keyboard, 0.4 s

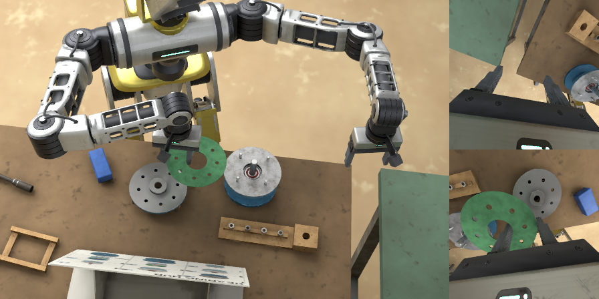R -34 1516 929, 0 100 0, -100 0 9, 49. L 436 1496 924, 0 100 0, -100 0 -10, 85. Base. Camera 2466, 5 84 53, 100 -6 0

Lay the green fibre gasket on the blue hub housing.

R> d76 r5 w13 x4
